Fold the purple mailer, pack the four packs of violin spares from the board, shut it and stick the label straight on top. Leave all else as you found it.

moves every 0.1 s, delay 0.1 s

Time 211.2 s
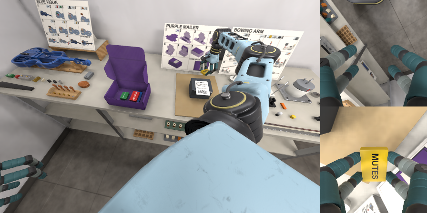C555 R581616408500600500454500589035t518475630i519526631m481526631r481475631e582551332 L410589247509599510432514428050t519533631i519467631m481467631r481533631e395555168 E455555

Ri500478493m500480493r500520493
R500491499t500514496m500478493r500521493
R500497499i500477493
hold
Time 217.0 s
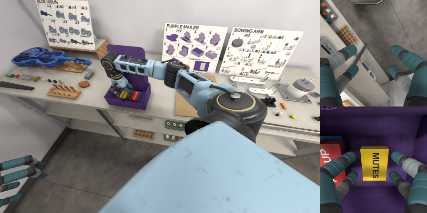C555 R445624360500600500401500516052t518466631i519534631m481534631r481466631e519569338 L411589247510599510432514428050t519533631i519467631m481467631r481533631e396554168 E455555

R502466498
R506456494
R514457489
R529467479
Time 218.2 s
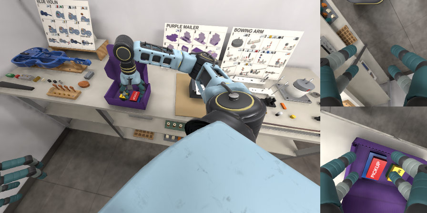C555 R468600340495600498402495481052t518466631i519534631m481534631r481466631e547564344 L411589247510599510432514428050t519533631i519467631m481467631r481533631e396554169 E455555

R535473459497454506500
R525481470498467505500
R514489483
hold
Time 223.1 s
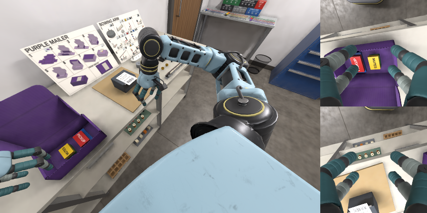C554 R493590326489599491425486436050t518467631i519533631m481533631r481467631e571559335 L413589258511599509424514436050t519533631i519467631m481467631r481533631e389555181 E461554

E626486
E614488
E585491
hold
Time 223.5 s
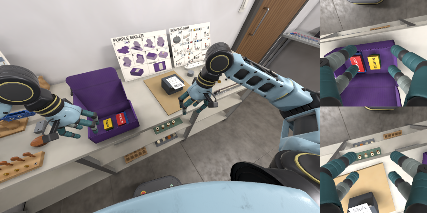C551 R540591318486599497403486481050t518467631i519533631m481533631r481467631e613561289 L437591297513599503403514481050t519533631i519467631m481467631r481533631e380556242 E490551

hold
hold
hold
hold
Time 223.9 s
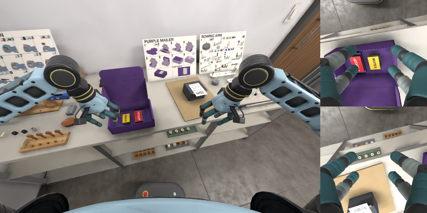C550 R555591311486599500401486497050t518467631i519533631m481533631r481467631e622561269 L450591307514599500401514497050t519533631i519467631m481467631r481533631e383556263 E500550

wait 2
R481504511499498506500t500501500i500498500m500498500r500501500 L490502503498488494500t500503500i500497500m500497500r500503500
R463509523498496511500t500505499i500492499m500493499r500507499 L480504507495476488500t500506500i500494500m500494500r500506500
R447513533497494516500t500505500i500495500m500495500r500505500 L471507511493467483500r500506500
R441514537498493517500t500510500i500490500m500490500r500510500 L468508512493464482500t500505500i500495500m500495500r500506500
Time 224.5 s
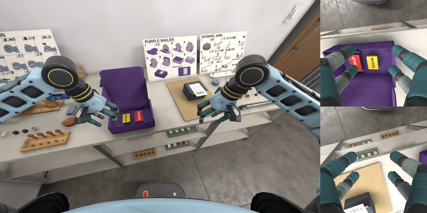C550 R550592314481598498402481496047t518468631i519531631m481531631r481468631e619563273 L447591309519598500403518487055t519536631i519465631m481465631r481535631e381556259 E500550

R440515537498493519500t500501500i500498500m500498500r500501500 L467508512492463481500t500504500i500495500m500495500r500505500
R440515537499494519500t500506498i500491498m500491498r500508498 L468507511491463481500t500505500i500494500m500494500r500506500
R440515538499494520500t500510500i500491500m500491500r500508500 L469506511488464481500t500505500i500494500r500506500
R438516539500494520500t500505500i500496500m500496500r500504500 L469507511486466481500t500505500i500494500m500495500r500506500
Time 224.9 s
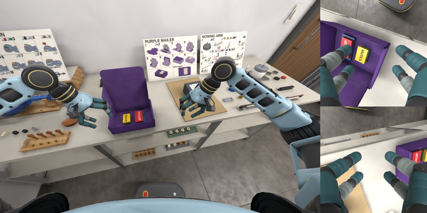C550 R533596324465593492407465490034t518474631i519525631m481525631r481474631e608570284 L439594312536593502418533453065t519541631i519460631m481460631r481540631e378553245 E500550

R435517540500494521500t500503501i500497501m500497501r500502501 L469507512484467480500t500505500i500495500m500495500r500505500
R434519539500495520500t500505500i500496500m500496501r500503501 L469508512483467480500t500505500i500494500m500494500r500506500
R440521528501496516500t500505500 L469508512481468480500t500505500i500495500m500494500r500505500
R450523514t500505500i500495500m500495500r500504500 L469508511480469480500t500505500i500494500m500494500r500506500
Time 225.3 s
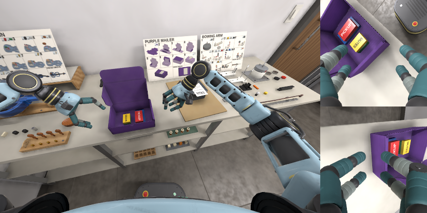C550 R509602338444582486420443484020t518482631i519518631m481518631r481480631e591577292 L428596316557582507457537418079t519548631i519453631m481453631r481547631e377551239 E500550

R463524503502500505500t500505500i500496500m500494500r500505500e477509504 L470507511478471479500t500505500i500495500m500495500r500505500
R475523498t500505500i500496500m500494500r500505500 L470508511476473479500t500506500i500494500m500494500r500506500
R487520497t500505500i500496500m500495500r500505500 L472507512475474478500i500495500m500495500r500505500
R494517498t500505500i500496500m500495500r500505500 L475508513476476479500t500504500i500495500m500495500r500505500
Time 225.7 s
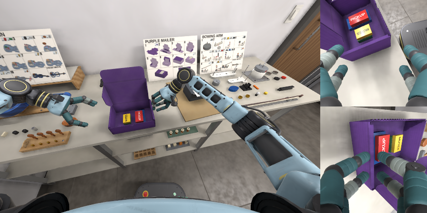C550 R495609341438577485425436483008t518488631i519513631m481512631r481485631e582580294 L418599320573568510495520402091t519554631i519447631m481447631r481553631e377551238 E500550

R499513499t500505500i500496500m500494500r500505500 L484506516481480483500i500497500
R501510499t500505500i500496500r500505500 L494504519486486489500
R501509499i500496500r500505500 L507502524493493494500
R501510499t500499500i500495500r500505500 L516500527
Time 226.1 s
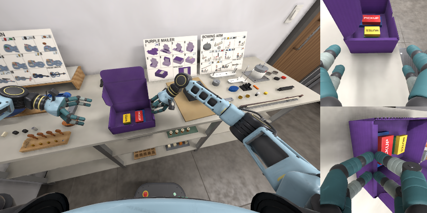C550 R493614341437577486425436483000t518494631i519509631m481507632r481491631e581582294 L412601325583554514520495402100t519558631i519442631m481442631r481558631e378555243 E500550

R501510499t500503498i500494497m500492496r500505498 L521500529
Rt500506497i500491496m500488495r500507496 L522500529500499500500
Rm500488495 L516500521
hold
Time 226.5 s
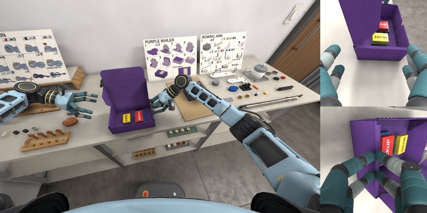C550 R493615341437576486426435482000t518496630i519509631m481508632r481495630e581583294 L417601335584552514522492403100t519558631i519442631m481442631r481558631e380561252 E500550

L504499504
Rt500502499r500502499
hold
hold
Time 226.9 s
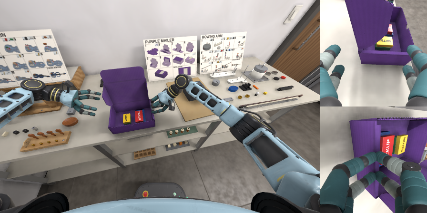C550 R493615341436576486426435482000t518498629i519509631m481509632r481496629e581583294 L419601338584552515523492403100t519558631i519442631m481442631r481558631e381562255 E500550

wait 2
L502500501
L502500502
hold
L501500501
hold
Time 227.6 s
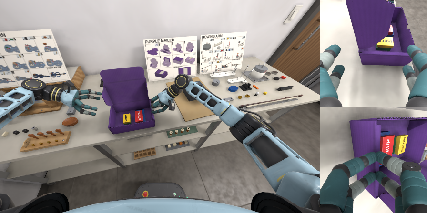C550 R493615341436576486426435482000t518498629i519509631m481509632r481496629e581583294 L419601339584552515523492403100t519558631i519442631m481442631r481558631e381562255 E500550

hold
L508500510t500489500i500512500m500512500r500489500e504500510
L516501519
L523501521t500490500i500512500m500512500r500489500
L525501516t500490500i500511500m500511500r500489500
L525500511t500489500i500511500m500511500r500489500
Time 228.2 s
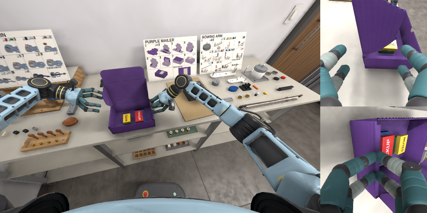C550 R493615341436576486426435482000t518498629i519509631m481509632r481496629e581583294 L423602343584552515522492403079t519548632i519452631m481452631r481549631e383563259 E500550

L524500509t500499500i500504500m500504500r500497500
L524500510t500491499i500517499m500517499r500484499
L523500511t500486498i500522497m500522497r500478497
L522500513t500477496i500533492m500533492r500467492
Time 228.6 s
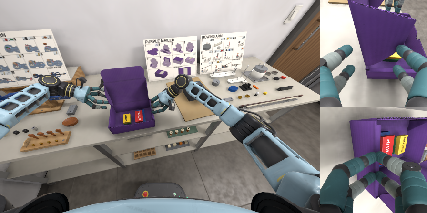C550 R493615341436576486426435482000t518498629i519509631m481509632r481496629e581583294 L429602346584553515522492403065t519542632i519460631m481460631r481541631e385564263 E500550

L520501515
L517501516t500484496i500522491m500520492r500480492
L515500515i500510497m500511496r500491497
L509500511t500479493i500518493m500521491r500482492
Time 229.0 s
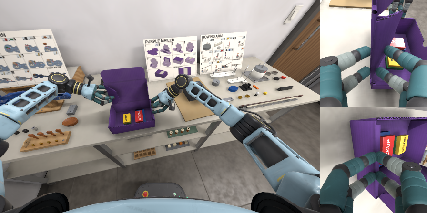C550 R493615341437576486426435482000t518498629i519509631m481508632r481496629e581583294 L436602351584553515522492403014t519521628i519491625m481490625r481509624e388565267 E500550

Lr500480490
Lt500486495i500515494m500518492r500478489
Lm500519490r500479488
Lt500488496i500516492
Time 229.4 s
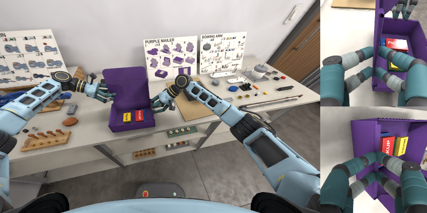C550 R494615341437576486426435482000t518498629i519508631m481507631r481497629e581583294 L437602354584553515523492403001t519512627i519495625m481493626r481507625e389566270 E500550

Lm500520489r500479487
hold
hold
Lt500488494r500478486
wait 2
L504501499t500491496i500512494m500515492r500483489
L501501494t500497499i500504498m500505498r500494497
L497500488t500501500i500499500m500499500r500501500
L489500483t500503500i500497500m500497500r500503500
L479499482t500501500i500499500m500501500r500501500
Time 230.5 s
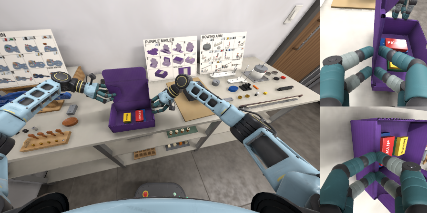C550 R494615341437576486426435482000t518498629i519508631m481507631r481497629e581583294 L437602353584553516523492403003t519512628i519494626m481492626r481507625e388566268 E500550

L470496483t500501500i500499500m500500499r500503501
L463494484t500509501i500488502m500490501r500512503
L456488485t500522502i500475502m500478503r500522504
L452484487t500519502i500472502m500478503r500522504e493488490
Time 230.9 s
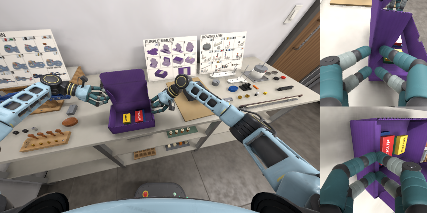C550 R493615341436576486426435482000t518498629i519509631m481508632r481496629e581583294 L429601347584553516523492403013t519517628i519487628m481488627r481511626e385564262 E500550

L464486491i500482502m500484503r500517503
Lt500503501i500493502m500491502r500510502
Lt500501501i500499501m500495501r500506501
L499499500
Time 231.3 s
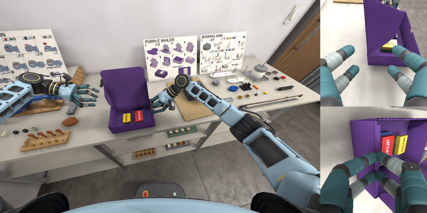C550 R493615341436576486426435482000t518498629i519509631m481508632r481496629e581582294 L417597344584552516523493403055t519535630i519464630m481468630r481531630e383561260 E500550

hold
hold
L504480486502499511500t500497500i500504500m500504500r500496500
L509460472503497521500t500493499i500510499m500510499r500490499
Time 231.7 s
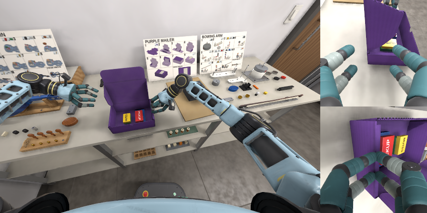C550 R493615341436576486426435482000t518498629i519509631m481508632r481496629e581582294 L416596343584553515523492403056t519536631i519464631m481464631r481535631e383561260 E500550

L513443460505496529500t500497500i500504500m500504500r500496500
L515439456505496531500t500491499i500513498m500513498r500487498
L518440461505496531500t500499500i500500501m500499500r500501500
L523444470505497531500t500501500i500498500m500497500r500503500
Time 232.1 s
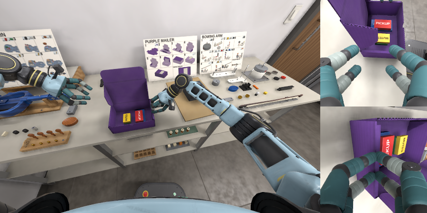C550 R493615342436576486426435482000t518498629i519509631m481508632r481496629e581582294 L420580332563575521527504404040t519529631i519473630m481473630r481526630e378552247 E500550

L533451488505497529500i500495501m500494501r500506501
L544458505504497527500t500503500i500496500r500504500
L554464521504497525500r500502500
L560468529504497524500t500502500i500498500m500498500r500502500e539486582
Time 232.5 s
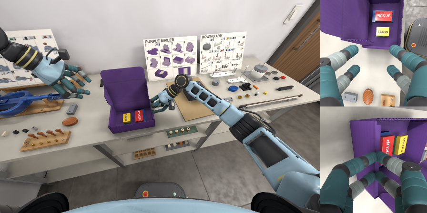C550 R493615342437576486426435482000t518498629i519509631m481508632r481496629e580582295 L430564329535590526527517405046t519531631i519469631m481469631r481531631e379549250 E500550

L562471534505497523500e549478579
L560474536505497523500i500499500e555470569
L549484539504497520500e553468553
L535494543504498517500e548474540
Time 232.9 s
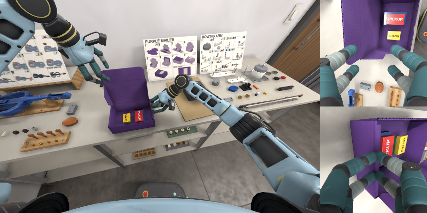C550 R493615341436576486426435482000t518499629i519509631m481508632r481496629e580583294 L448555340510595530524527407049t519533631i519468631m481467631r481532631e392544276 E500550

L521505547503498513500e540484529
L512511547503499511500
L506511535
L502507520502500504500
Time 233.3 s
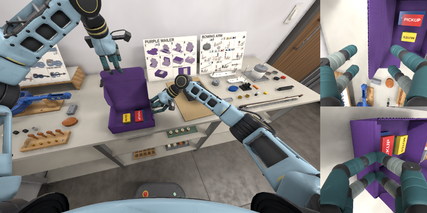C550 R493615341436576486426435482000t518499629i519509631m481508632r481496629e580583294 L455556354495595532522532408050t519533631i519467631m481467631r481532631e406537288 E500550

hold
L499502502
hold
hold
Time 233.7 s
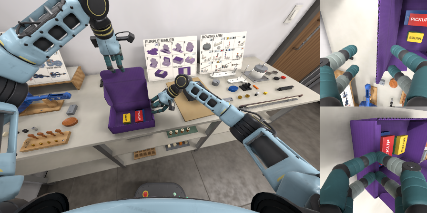C550 R493615341436576486426435482000t518499629i519509631m481508632r481496629e580583294 L455557358492594533521534408050t519533631i519467631m481467631r481532631e410536290 E500550

hold
hold
L500501500
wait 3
L500508500t500498500i500503500m500503500r500497500
L500516500t500492499i500513498m500513498r500487498
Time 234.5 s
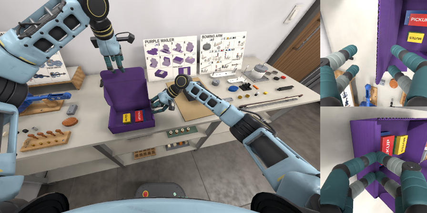C550 R493615341436576486426435482000t518499629i519509631m481508632r481496629e580583294 L455558358493594533521534408050t519533631i519467631m481467631r481532631e409537290 E500550

L500522499t500495500i500505500m500505500r500495500
L500523499t500491500i500509500m500509500r500491500
L500517499t500489501i500510501m500510501r500490501
Lt500489501i500511501m500511501r500489501
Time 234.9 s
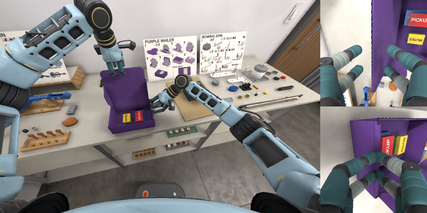C550 R493615341436576486426435482000t518499629i519509631m481508632r481496629e580583294 L455564357492594533521534408033t519525631i519476631m481476631r481524630e408539290 E500550

Lt500498500i500503500m500503500r500497500
Lt500490496i500515494m500515494r500485494
Lt500496498i500506498m500506498r500495498
Lt500488496i500516494m500516494r500485494
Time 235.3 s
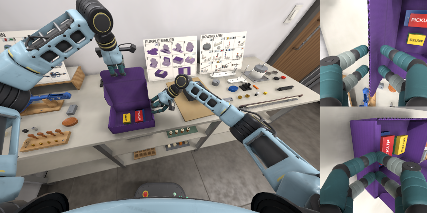C550 R493615341436576486426435482000t518499629i519509631m481508632r481496629e580583294 L455566357493594533521534408011t519515630i519488629m481488629r481512629e407541290 E500550

Lt500485494i500521490m500521490r500480490
Lt500485493i500522488m500522488r500478488
Lt500493497i500512494m500512494r500486493
Lt500495498i500510495m500510495r500488495
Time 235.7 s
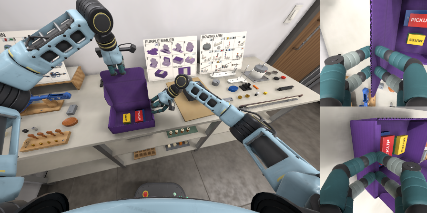C550 R493615341436576486426435482000t518499629i519509631m481508632r481496629e580583294 L455566357493594533521534408000t519509628i519493628m481493628r481508628e407541290 E500550

Lt500488494i500520488m500520488r500478488
L500500499501500500500t500485492i500524484m500524484r500474484
L502504492507500501500
L503508486514500503500i500525484m500525484
L503516485522500505500i500525483
L502524490527500506500m500525483
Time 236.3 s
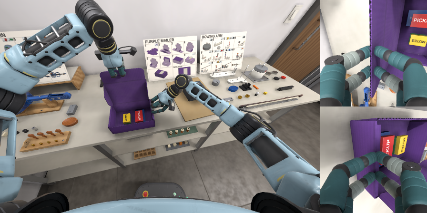C550 R493615341436576486426435482000t518499629i519509631m481508632r481496629e580583294 L455566355490590542520543412000t519507627i519493628m481493628r481507627e405541288 E500550

L500531497530500506500i500524484m500525484r500476485e479516484
L499538502531500507500
L498539506531501506500
L498536507531501506500
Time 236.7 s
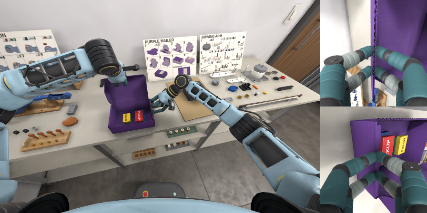C550 R493615342436576486426435482000t518499629i519509631m481508632r481496629e580583294 L455574355483570570516572432000t519507627i519494627m481493628r481506628e398546283 E500550

L498534508530501506500i500523485m500523485r500475483
L498534510528500506500
L498532511526500505500t500485492i500522487m500522486
L498530512523501505500e503521501
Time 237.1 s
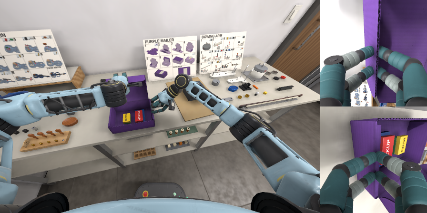C550 R493615342436576486426435482000t518499629i519509631m481509632r481496629e580583294 L455583358479542588510591460000t519507628i519494627m481494627r481507628e395554281 E500550

L497528512521501505500
L497526512519501505500
L498520508513500503500
L499513504t499484491i500521488m500521488r500473481
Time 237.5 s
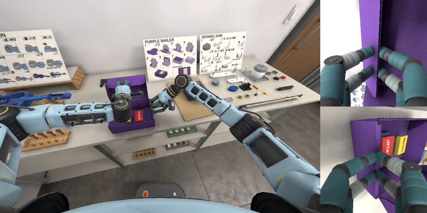C550 R493615341436576486426435482000t518499629i519509631m481509632r481496629e580583294 L454589362478520595505598480000t519508628i519494627m481494627r481508629e397561282 E500550

hold
L500504498499500500500t500485492i500519490m500519490r500475483
L501494491492500499500t500487493i500516492m500516492r500478485
L503482483485500497500t500491495i500511495m500511495r500484490
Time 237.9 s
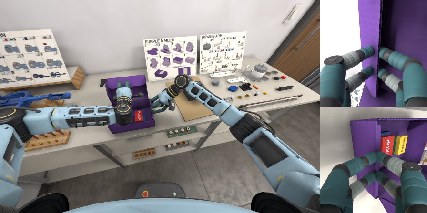C550 R493615341436576486426435482000t518499629i519509631m481509632r481496629e580583294 L454591363478513597503599487000t519508628i519494627m481494627r481508629e398563282 E500550

L504472477478500496500t500497498i500504498m500504498r500494497
L505467475474500495500t500501500i500499500m500499500r500501500e491472496
L505464475470500494500t500503500i500497500m500497500r500503500e495467499
L505463475468500494500t499500500i500499500m500499500r500501500
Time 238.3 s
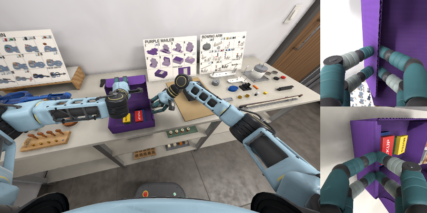C550 R493615341436576486426435482000t518499629i519509631m481509632r481496629e580583294 L455583356479536591508593465001t519510629i519493627m481493627r481509629e395557281 E500550

L506462475469501494500t500502500i500498500m500498500r500502500
L505463479472501494500t500506501i500494501m500494501r500507501
L503467499470500494500t500516502i500483503m500483503r500516502
L500472523465500493500t500508502i500490503m500490503r500509501
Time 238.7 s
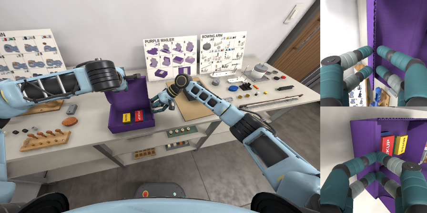C550 R493615341436576486426435482000t518499629i519509631m481509632r481496629e580582294 L457571348483565574515576437009t519514629i519489628m481489628r481514630e395547281 E500550

R500508499 L498475543461500492500t500516502i500481503m500482503r500516501
L497478550460501491500t500506500i500492501m500492501r500507500
L498489541464501491500t500507500i500491501m500491501r500508501
L499502527471501493500t500503500m500496500r500504500
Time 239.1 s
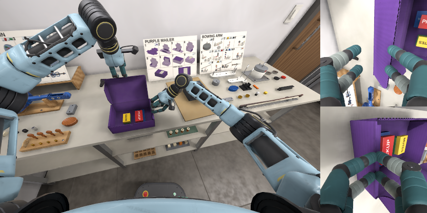C550 R493615341436576486426435482000t518499629i519509631m481509632r481496629e580582294 L456564360490591540520541411040t518529631i519473631m481473631r481528631e406541289 E500550

L500507513482500496500t500502500m500497500
L499506505492500498500r500501500
hold
hold
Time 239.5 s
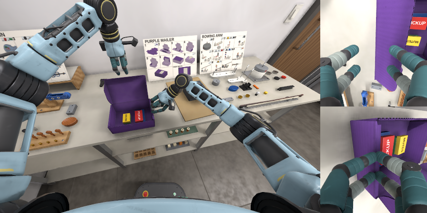C550 R493615341436576486426435482000t518499629i519509631m481509632r481496629e580582294 L456565364496598520522520405045t518531631i519470631m481470631r481531631e417539295 E500550

hold
hold
L500507502t500501500i500498500m500498500r500502500
L500513501i500499500m500499500r500501500
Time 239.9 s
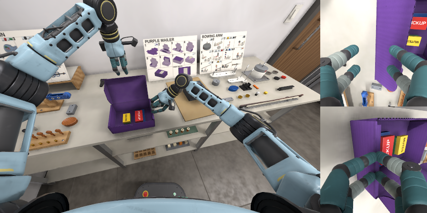C550 R493615341436576486426435482000t518499629i519509631m481509632r481496629e580582294 L456566364496598520522521405045t518531631i519470631m481470631r481531631e417539295 E500550

L501517493499500500500e492506498
L503516483498500500500t500499500i500502500m500502500r500498500
L505514473497500499500t500495500i500507499m500507499r500493499
L506514468496500499500t500492499i500512498m500512498r500488498
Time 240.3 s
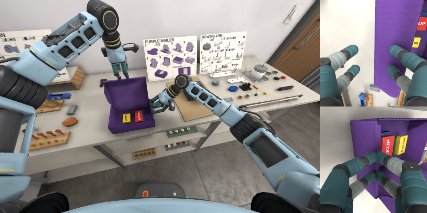C550 R493615341436576486426435482000t518499629i519509631m481509632r481496629e580583294 L456571362496598520522520404045t518531631i519470631m481469631r481530631e415541294 E500550

L507516467496500499500t500491498i500515497m500514497r500486497
L507518468495500499500t500495499i500508498m500508498r500492498
L506520469t500507501i500492501m500493501r500507501
R500500500500500500500 L500499501500500500500t500511502i500489502m500490502
